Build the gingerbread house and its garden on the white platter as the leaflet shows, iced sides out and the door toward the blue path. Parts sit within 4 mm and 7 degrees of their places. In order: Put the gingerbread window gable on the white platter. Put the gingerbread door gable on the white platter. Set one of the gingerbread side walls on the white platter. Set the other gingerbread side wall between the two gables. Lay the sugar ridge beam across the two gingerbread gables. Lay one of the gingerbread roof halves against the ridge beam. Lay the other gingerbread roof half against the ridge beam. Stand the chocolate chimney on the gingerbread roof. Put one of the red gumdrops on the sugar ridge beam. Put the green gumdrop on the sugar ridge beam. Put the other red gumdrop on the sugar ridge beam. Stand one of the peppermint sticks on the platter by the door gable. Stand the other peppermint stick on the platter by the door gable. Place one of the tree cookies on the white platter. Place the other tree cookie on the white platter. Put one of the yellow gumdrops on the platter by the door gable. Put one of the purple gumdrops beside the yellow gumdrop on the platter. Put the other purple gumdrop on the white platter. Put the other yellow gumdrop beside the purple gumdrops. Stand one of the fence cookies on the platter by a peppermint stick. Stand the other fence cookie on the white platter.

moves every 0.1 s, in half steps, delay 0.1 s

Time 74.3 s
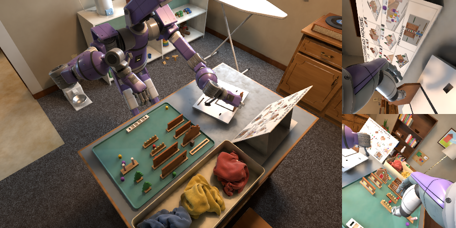C549 R463682430500600500579500439040t515519624i521575626m504575626r487575622e374662446 L592726463545572552420508559029t515475624i524431626m506431625r490460566e539701526

L451452455491504507500
L442460458488506514500
L435468461485508520500
L435474465482508521500
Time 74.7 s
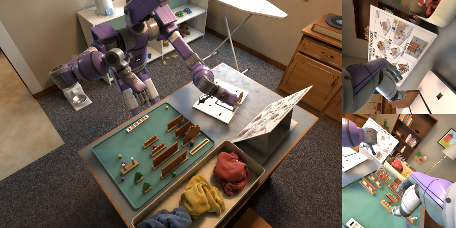C549 R463682430500600500579500439040t515519624i521575626m504575626r487575622e374662446 L581717453541579545421506561031t515476624i524430626m506430626r490460566e536697520

L435474465482508521500
L435474463480510521500
L437476463480510521500
L437480463482508521500
